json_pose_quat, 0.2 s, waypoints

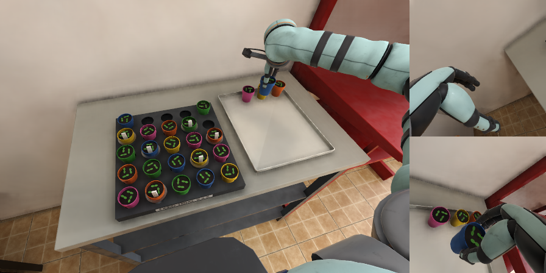R 558 -402 160, 0 0 -100, 68 -74 0, 43, tips 13 10 104, 18 66 105, 3 66 105. L 429 349 262, 0 0 -100, -97 -26 0, 68, tips 13 1 105, 18 -80 106, 3 -80 106. Base. Head -18 48. Camera 108 -24 550, 58 -21 -79, -31 -95 2
{"right": {"position": [0.558, -0.402, 0.160], "rotation": [0.001, 0.932, 0.363, 0.002], "gripper": 0.043, "thumb": [0.013, 0.010, 0.104], "index": [0.018, 0.066, 0.105], "middle": [0.003, 0.066, 0.105]}, "left": {"position": [0.429, 0.349, 0.262], "rotation": [0.000, 0.794, -0.608, 0.000], "gripper": 0.068, "thumb": [0.013, 0.001, 0.105], "index": [0.018, -0.080, 0.106], "middle": [0.003, -0.080, 0.106]}, "base": [0.000, 0.000, 0.000], "head": [-0.312, 0.837]}

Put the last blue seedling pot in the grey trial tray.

{"right": {"position": [0.553, -0.352, 0.158], "rotation": [-0.002, 0.931, 0.364, 0.001], "gripper": 0.028, "thumb": [0.014, 0.028, 0.101], "index": [0.018, 0.055, 0.103], "middle": [0.004, 0.060, 0.103]}, "left": {"position": [0.428, 0.349, 0.263], "rotation": [0.000, 0.794, -0.608, 0.001], "gripper": 0.069}}
